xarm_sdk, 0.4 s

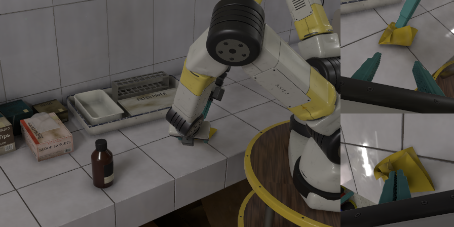R 455 -215 38, 26 46 -85, -42 -74 -53, 3. L 451 -66 74, -1 -74 -67, -100 1 0, 67. Camera 313 1186 841, 15 -87 -48, -98 -17 2
right.set_servo_cartesian([454.5, -214.8, 37.9, -148.2, 0.0, -29.4])
right.set_gripper_position(23)
left.set_servo_cartesian([451.2, -66.1, 73.7, -179.7, -48.0, -91.0])
left.set_gripper_position(521)

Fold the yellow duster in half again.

right.set_servo_cartesian([454.4, -215.4, 37.8, -148.2, 0.0, -29.4])
right.set_gripper_position(46)
left.set_servo_cartesian([414.4, -115.2, 75.6, -180.2, -46.2, -86.0])
left.set_gripper_position(3)
